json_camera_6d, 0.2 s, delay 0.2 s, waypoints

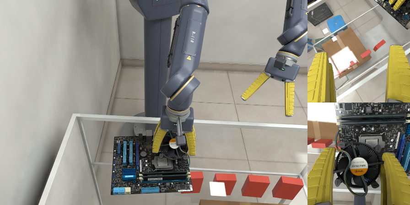R 63 146 851, -3 79 62, -100 -7 4, 89. L 351 18 855, -35 93 11, -85 -37 37, 110. Camera 747, 2 -72 -69
{"right": {"position": [0.063, 0.146, 0.851], "rotation": [-0.077, 0.612, -0.787, -0.997, -0.068, 0.044], "gripper": 0.089}, "left": {"position": [0.351, 0.018, 0.855], "rotation": [-0.381, -0.036, -0.924, -0.854, -0.369, 0.367], "gripper": 0.110}}

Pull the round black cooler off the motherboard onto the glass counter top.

{"right": {"position": [0.065, 0.140, 0.854], "rotation": [-0.060, 0.647, -0.760, -0.998, -0.051, 0.035], "gripper": 0.080}, "left": {"position": [0.351, 0.018, 0.855], "rotation": [-0.381, -0.030, -0.924, -0.855, -0.369, 0.364], "gripper": 0.110}}
